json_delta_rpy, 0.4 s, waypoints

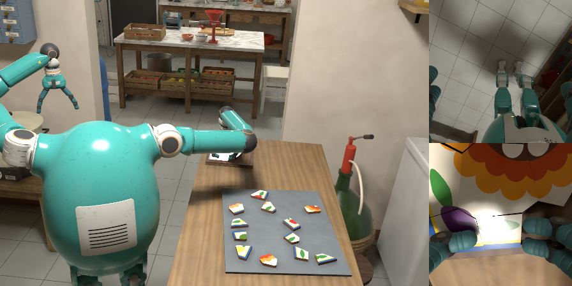R 316 -592 24, -1 0 -100, -45 -89 1, 43, tips 0 -31 130, 12 29 131, -12 29 131. L 420 128 314, 0 0 -100, 0 -100 0, 126, tips 0 75 145, 12 -74 147, -12 -74 147. Base. Camera -1276 41 993, 83 -30 -46, -32 -95 4

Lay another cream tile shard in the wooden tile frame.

{"right": {"position": {"x": -1.5, "y": 0.0, "z": 9.6}, "grip": 0.35, "thumb": {"thumb_x": 0.0, "thumb_y": -1.4, "thumb_z": 0.9}, "index": {"index_x": 0.0, "index_y": -0.3, "index_z": -0.1}, "middle": {"middle_x": 0.0, "middle_y": -0.3, "middle_z": -0.1}}, "left": {"position": {"x": 0.3, "y": 0.1, "z": -0.1}}}
